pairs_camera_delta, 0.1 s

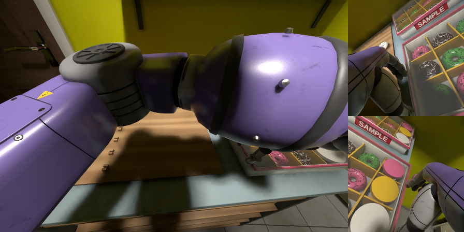R 462 58 337, -1 75 66, 4 -66 75, 92, tips 11 -6 123, 21 100 126, 4 102 125, -13 102 122. L 184 79 309, -2 76 65, 20 64 -74, 60, tips 7 -10 124, 20 -85 125, 6 -85 125, -10 -41 64. Base. Camera 323, 0 -76 -65

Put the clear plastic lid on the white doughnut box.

R: position x=-8 y=+2 z=+2 rotation rx=-0.2 ry=-1.1 rz=-0.2 grip=-2 thumb thumb_x=+11 thumb_y=+2 thumb_z=+1 index index_x=+8 index_y=-2 index_z=+0 middle middle_x=+0 middle_y=+0 middle_z=+0 ring ring_x=+0 ring_y=+0 ring_z=+0 | L: position x=+6 y=-1 z=+1 rotation rx=+0.2 ry=+0.9 rz=-0.2 grip=-1 thumb thumb_x=+8 thumb_y=+0 thumb_z=+0 index index_x=+4 index_y=+1 index_z=+0 middle middle_x=+0 middle_y=+1 middle_z=+0 ring ring_x=+0 ring_y=+0 ring_z=+0
